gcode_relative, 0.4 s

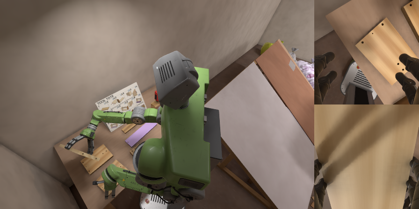R 588 92 250, 8 96 -26, -55 -18 -82, 126, tips 18 -77 144, 18 74 145, -18 74 145, -18 -77 145. L 347 208 152, 25 1 -97, 41 -91 10, 106, tips 18 61 146, 18 -60 147, -18 -61 147, -18 61 147. Base. Camera 42 391 1158, 13 -66 -74, -97 -23 3

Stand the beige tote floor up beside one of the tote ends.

T1 G91 G1 X13.8 Y15.0 Z-18.2 A7.8 B18.4 C-10.1 S120.4
T1 M100 (index) 0.0 -1.3 0.7
T2 G91 G1 X0.0 Y0.0 Z0.0 A0.0 B0.0 C0.0 S106.7
